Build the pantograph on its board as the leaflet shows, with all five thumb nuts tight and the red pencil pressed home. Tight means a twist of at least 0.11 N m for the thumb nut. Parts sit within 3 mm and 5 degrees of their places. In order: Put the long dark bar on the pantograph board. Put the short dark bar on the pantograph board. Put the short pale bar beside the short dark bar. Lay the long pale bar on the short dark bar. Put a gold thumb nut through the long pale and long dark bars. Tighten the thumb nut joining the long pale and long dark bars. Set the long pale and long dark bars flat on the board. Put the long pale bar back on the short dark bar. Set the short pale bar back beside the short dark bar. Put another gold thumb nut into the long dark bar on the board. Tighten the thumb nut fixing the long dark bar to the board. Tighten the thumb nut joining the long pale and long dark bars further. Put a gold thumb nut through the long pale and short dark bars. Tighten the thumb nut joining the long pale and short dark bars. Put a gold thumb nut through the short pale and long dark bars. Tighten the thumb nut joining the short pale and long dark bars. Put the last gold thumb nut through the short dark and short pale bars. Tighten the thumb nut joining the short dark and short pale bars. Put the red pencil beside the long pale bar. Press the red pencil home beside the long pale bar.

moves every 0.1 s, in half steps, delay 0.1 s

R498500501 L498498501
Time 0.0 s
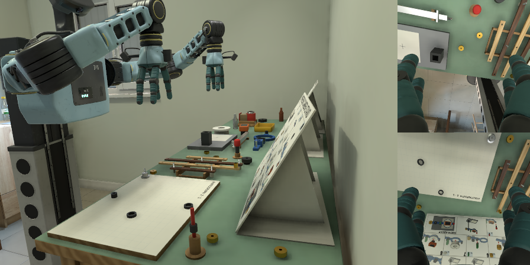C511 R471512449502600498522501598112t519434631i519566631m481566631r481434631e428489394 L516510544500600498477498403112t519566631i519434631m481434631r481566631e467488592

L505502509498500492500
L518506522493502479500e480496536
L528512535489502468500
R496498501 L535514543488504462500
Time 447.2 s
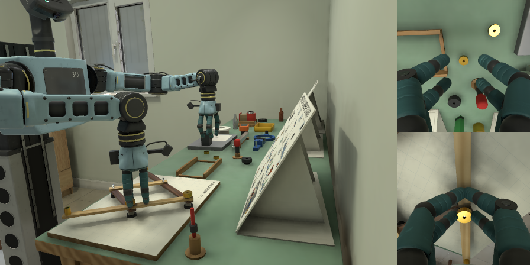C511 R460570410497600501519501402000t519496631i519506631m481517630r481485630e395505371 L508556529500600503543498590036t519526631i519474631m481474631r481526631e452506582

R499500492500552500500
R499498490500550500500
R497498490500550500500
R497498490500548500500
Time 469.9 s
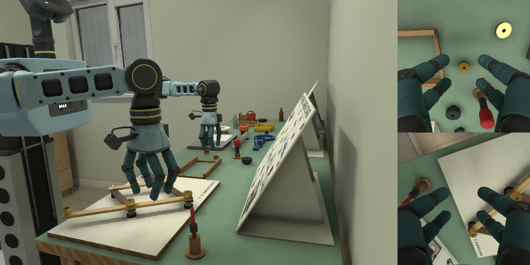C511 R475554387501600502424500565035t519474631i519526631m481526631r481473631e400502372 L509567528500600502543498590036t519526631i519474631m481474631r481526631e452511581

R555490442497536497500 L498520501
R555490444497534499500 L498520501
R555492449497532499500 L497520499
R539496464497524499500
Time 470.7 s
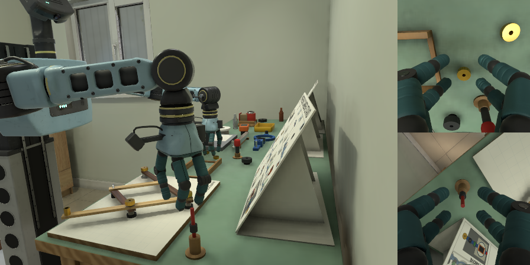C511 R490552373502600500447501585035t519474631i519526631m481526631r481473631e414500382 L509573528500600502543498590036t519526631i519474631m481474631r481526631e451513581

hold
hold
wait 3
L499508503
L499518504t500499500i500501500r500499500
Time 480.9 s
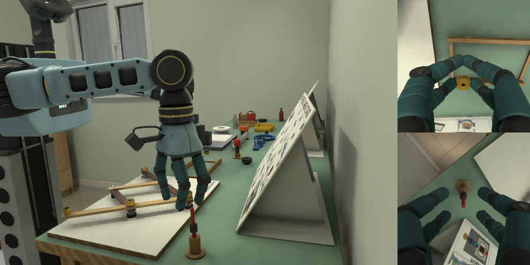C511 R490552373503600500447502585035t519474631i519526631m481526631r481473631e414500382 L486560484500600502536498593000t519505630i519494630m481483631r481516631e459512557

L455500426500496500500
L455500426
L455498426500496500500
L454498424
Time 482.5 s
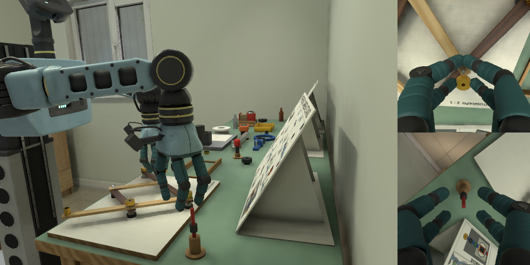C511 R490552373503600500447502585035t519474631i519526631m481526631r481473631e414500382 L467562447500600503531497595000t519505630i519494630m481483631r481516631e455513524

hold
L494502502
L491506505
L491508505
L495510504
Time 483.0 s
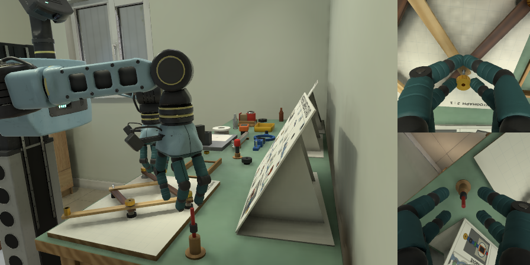C511 R490552373503600500447502585035t519474631i519526631m481526631r481473631e414500382 L467562447500600503531497595000t519505630i519494630m481483631r481516631e455513524

L497510503
L499510503
hold
hold
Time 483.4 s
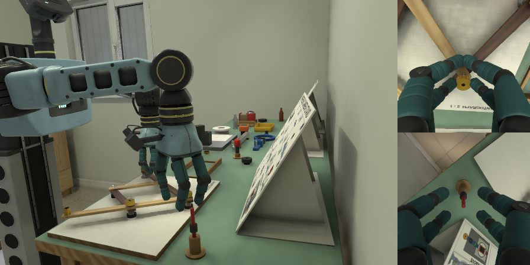C511 R490552373503600500447502585035t519474631i519526631m481526631r481473631e414500382 L466564447500600503531498595000t519505630i519494630m481483631r481516631e455514525

hold
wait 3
L497498505
hold
hold
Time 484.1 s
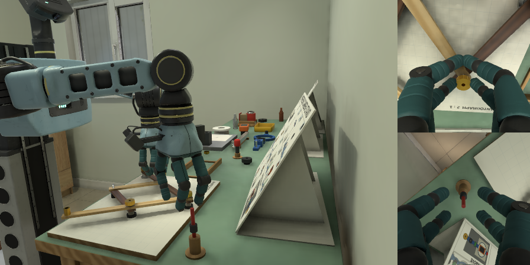C511 R490552373503600500447502585035t519474631i519526631m481526631r481473631e414500382 L466565448500600503531497595000t519505630i519494630m481483631r481516631e455514525

hold
hold
L501500502
L503502501
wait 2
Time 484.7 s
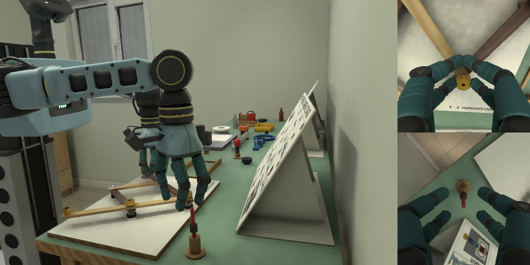C511 R490552373503600500447502585035t519474631i519526631m481526631r481473631e414500382 L466565448500600503531497595000t519505630i519494630m481483631r481516631e455514525

hold
L498500501
hold
L498502501
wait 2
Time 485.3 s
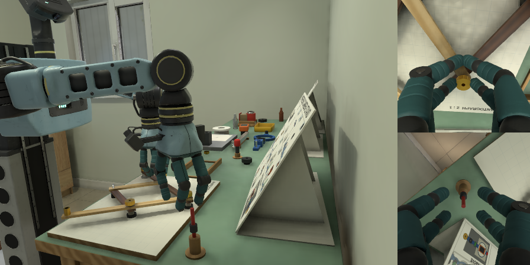C511 R490552373503600500447502585035t519474631i519526631m481526631r481473631e414500382 L466565447500600503531497595000t519505630i519494630m481483631r481516631e455514524

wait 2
L498500501
L498502501
hold
L499502503
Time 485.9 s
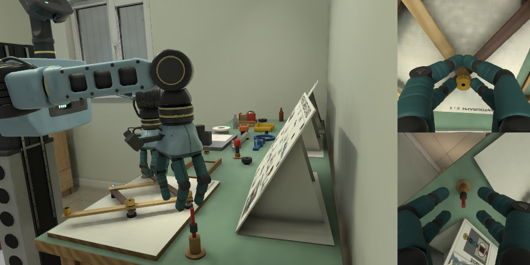C511 R490552373503600500447502585035t519474631i519526631m481526631r481473631e414500382 L466566447500600503531497595000t519505630i519494630m481483631r481516631e455514524

hold
hold
hold
L497500503
L497502503
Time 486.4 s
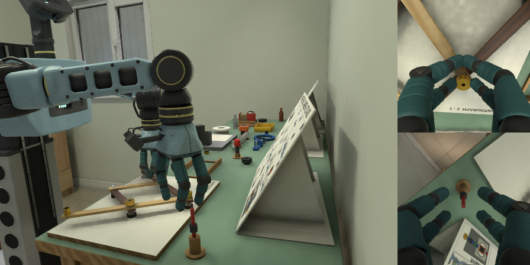C511 R490552373503600500447502585035t519474631i519526631m481526631r481473631e414500382 L466566447500600503531497595000t519505630i519494630m481483631r481516631e455515524

hold
L499502503
hold
hold
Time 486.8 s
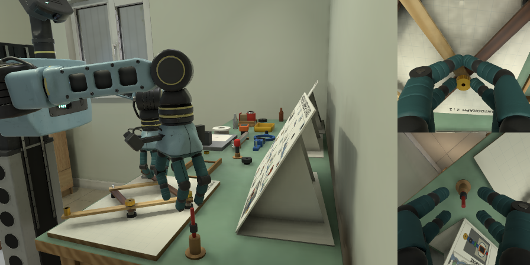C511 R490552373503600500447502585035t519474631i519526631m481526631r481473631e414500382 L466567447500600503531497595000t519505630i519494630m481483631r481516631e455515524

L498500501
hold
hold
hold
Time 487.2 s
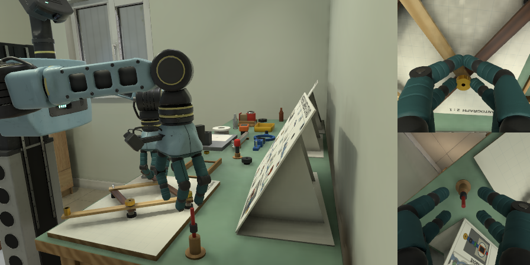C511 R490552373503600500447502585035t519474631i519526631m481526631r481473631e414500382 L466567447500600503531497595000t519505630i519494630m481483631r481516631e454515524

L499500503
L499500504
L499502504
hold
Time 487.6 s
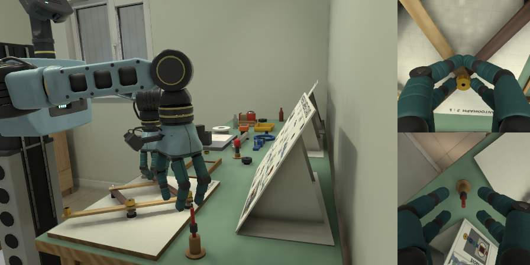C511 R490552373503600500447502585035t519474631i519526631m481526631r481473631e414500382 L466567447500600503531497595000t519505630i519494630m481483631r481516631e454515524

hold
L499500503
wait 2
Lr500485494
R499498503 L499500503500502500500
L499500504500516500500
L501500508500532500500
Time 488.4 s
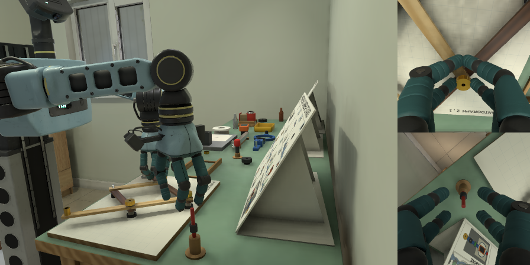C511 R490552373503600500447502585035t519474631i519526631m481526631r481473631e414500382 L466567447500600503532497595000t519505630i519494630m481483631r481516631e454515524

L503500510498544501500
L503500510498548501500
L503500510500548500500
L503500510500548500500
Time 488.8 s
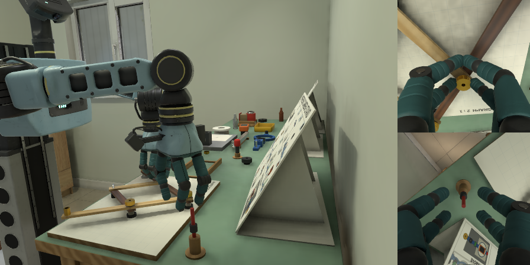C511 R490552373503600500447502585035t519474631i519526631m481526631r481473631e414500382 L467567448500600502553498585000t519505630i519494630m481483631r481516631e455515526

L504500507500548500500
L504500507500548500500
L504500507500548500500
L505500509500550500500
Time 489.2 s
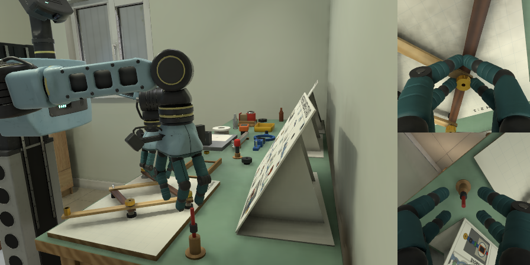C511 R490552373503600500447502585035t519474631i519526631m481526631r481473631e414500382 L467568449501600502575498566000t519505630i519494630m481483631r481516631e456514527

L507500508500550500500
L506500506500550500500
L506500506500548500500
L504500507500548500500
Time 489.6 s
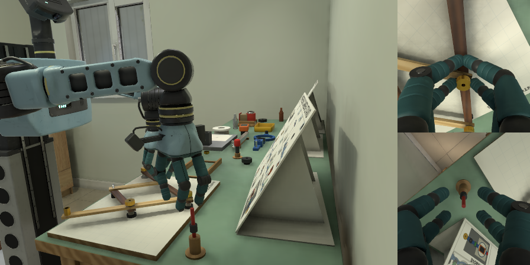C511 R490552373503600500447502585035t519474631i519526631m481526631r481473631e414500382 L468568450501600501591498542000t519505630i519494630m481483631r481516631e456513527

L506500504500548500500
L506500504500548500500
L507500502500548500500
L507500502499548498500
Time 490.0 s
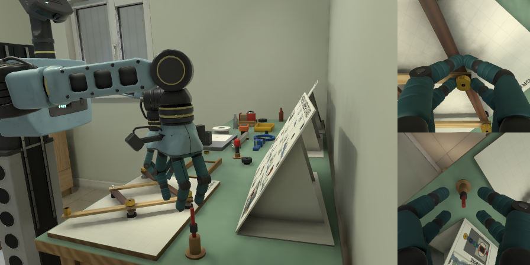C511 R490552373503600500447502585035t519474631i519526631m481526631r481473631e414500382 L469568451502600501599498515000t519505630i519494630m481483631r481516631e456512528

L507500502499550498500
L505500503500550500500
L505500503500548500500
L504502501500548500500
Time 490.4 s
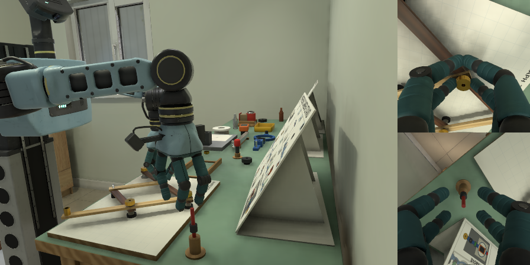C511 R490552373503600500447502585035t519474631i519526631m481526631r481473631e414500382 L470568451502600500599498486000t519505630i519494630m481483631r481516631e457511528

L506502500500548500500
L506502500500550500500
L506502500500550500500
L506502498499546498500
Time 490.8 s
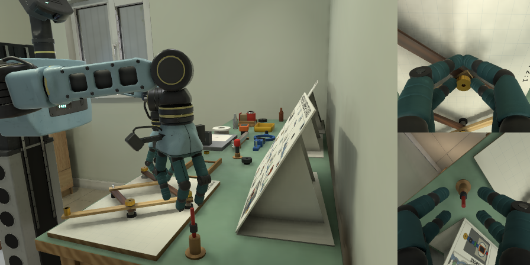C511 R490552373503600500447502585035t519474631i519526631m481526631r481473631e414500382 L471568451502600500591498458000t519505630i519494630m481484630r481516631e457510527

L502502499499532498500
hold
L499500503
hold
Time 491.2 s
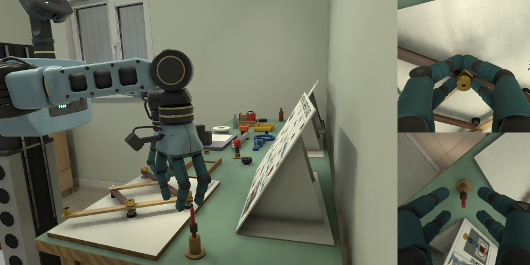C511 R490552373503600500447502585035t519474631i519526631m481526631r481473631e414500382 L472568451502600499582498443000t519505630i519494630m481484630r481516631e456510526

hold
L500502500500516500500
L502502499500532500500
L503502497500544500500
L503500497500548500500
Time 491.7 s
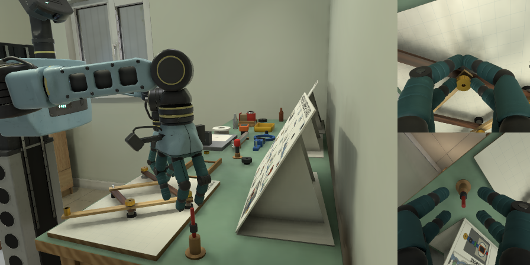C511 R490552373503600500447502585035t519474631i519526631m481526631r481473631e414500382 L472568451502600499577498437000t519505630i519494630m481484630r481516631e456510526

L503500495500548500500
L503500495500548500500
L503500495500548500500
L503500495500548500500
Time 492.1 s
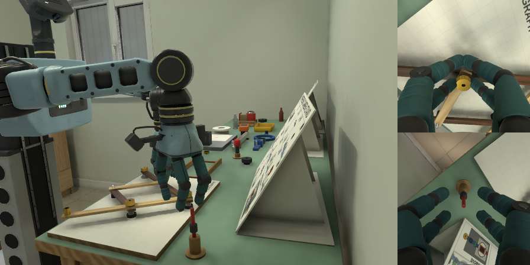C511 R490552373503600500447502585035t519474631i519526631m481526631r481473631e414500382 L473568450501600498557498418000t519505630i519494630m481484630r481516631e456509524

L503500495499550498500
L500500494499550498500
L500500494499550498500
L500500494500548500500
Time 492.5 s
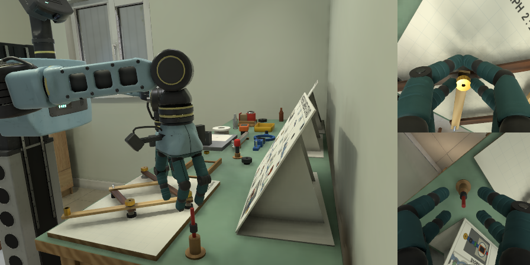C511 R490552373503600500447502585035t519474631i519526631m481526631r481473631e414500382 L474568449501600498531498405000t519505630i519494630m481484630r481516631e455508523

L500500494500548500500
L498500494500548500500
L498500494499548498500
L498500494499548498500
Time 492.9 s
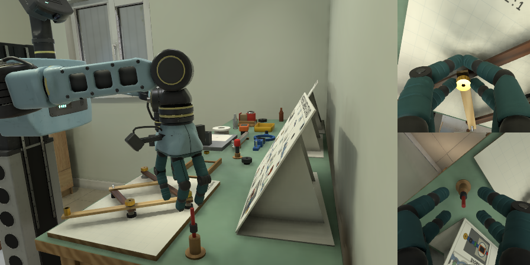C511 R490552373503600500447502585035t519474631i519526631m481526631r481473631e414500382 L474568448500600498503498400000t519505630i519494630m481484630r481516631e455508521

L498500494500548500500
L496500495500548500500
L496500495500548500500
L494500496497548499500
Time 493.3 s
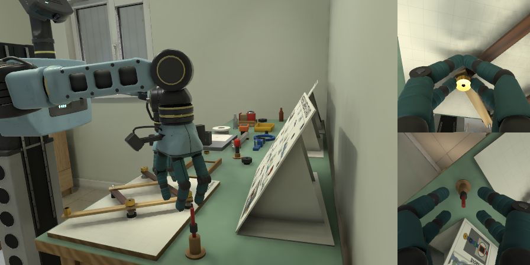C511 R490552373503600500447502585035t519474631i519526631m481526631r481473631e414500382 L474568447500600498478498402000t519505630i519494630m481484630r481516631e454507519

L494500496498550501500
L494500496500550500500
L494500496500550500500
L492500496499548498500
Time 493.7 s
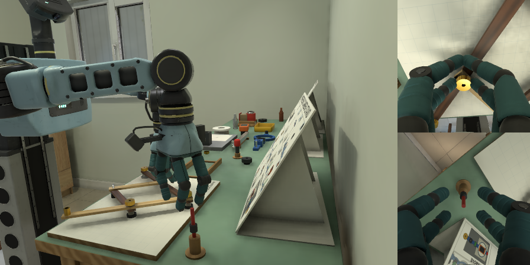C511 R490552373503600500447502585035t519474631i519526631m481526631r481473631e414500382 L474568446499600498448498415000t519505630i519494630m481484630r481516631e454507518

L492498496499548498500
L493498498500546500500
L496500499500532500500
hold
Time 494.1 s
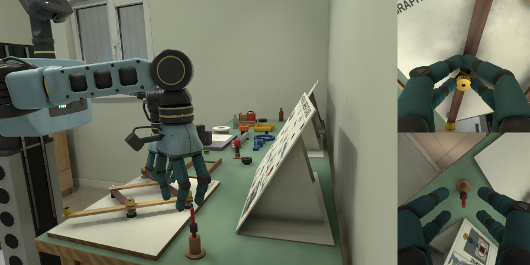C511 R490552373503600500447502585035t519474631i519526631m481526631r481473631e414500382 L474568445499600498426498433000t519505630i519494630m481484630r481516631e453507517

hold
hold
L496500501500516500500
L494500500500532500500
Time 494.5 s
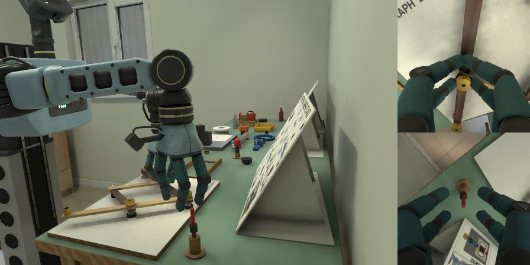C511 R490552373503600500447502585035t519474631i519526631m481526631r481473631e414500382 L474568445499600499422498438000t519505630i519494630m481484630r481516631e453507517

L491498499500546500500
L489498499498548501500
L489500499498550501500
L490500501500548500500
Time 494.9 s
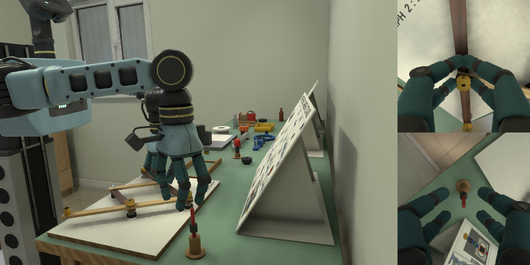C511 R490552373503600500447502585035t519474631i519526631m481526631r481473631e414500382 L473568444498600499410498456000t519505630i519494630m481484630r481516631e453506517

L490500501500550500500
L490500501500548500500
L490500501500548500500
L490498501500548500500
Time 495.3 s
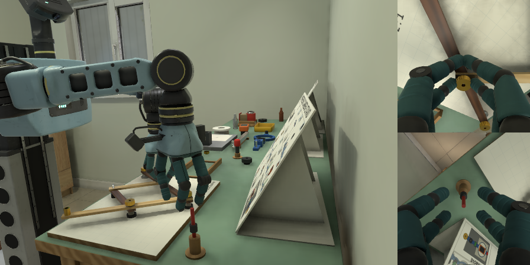C511 R490552373503600500447502585035t519474631i519526631m481526631r481473631e414500382 L472568444498600499401498484000t519505630i519494630m481484630r481516631e453506517

L490498501500550500500
L490498503498550501500
L489500504498548501500
L489500506498548501500
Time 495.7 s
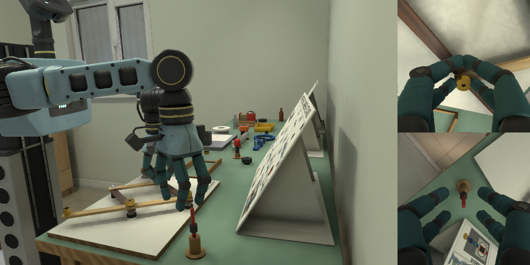C511 R490552373503600500447502585035t519474631i519526631m481526631r481473631e414500382 L471568443498600500401498513000t519505630i519494630m481484630r481516631e453506517

L489500506500548500500
L492500507500548500500
L492500507500548500500
L492500507500548500500
